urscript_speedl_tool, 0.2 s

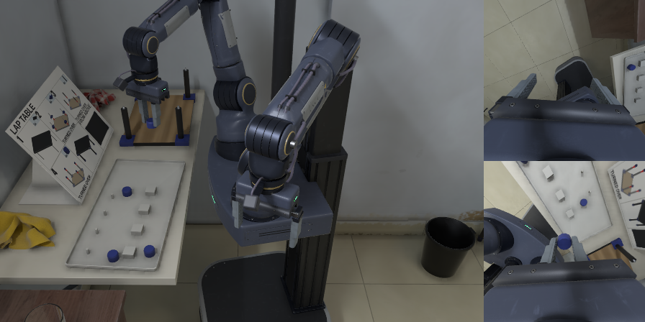R -252 649 1086, 0 100 0, -87 0 48, 29. L 47 650 656, 0 100 0, -89 0 45, 110. Base. Camera 918, 0 59 81, 100 0 0

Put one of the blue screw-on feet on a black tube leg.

speedl(in_tool([-0.175, 0.066, -0.209, 0.01, 0.03, -0.75]), a=5) # right
rq_move(255) # right
speedl(in_tool([0.000, 0.000, 0.000, 0.00, 0.00, 0.00]), a=5) # left
rq_move(0) # left
set_base([0.000, 0.000, 0.00])
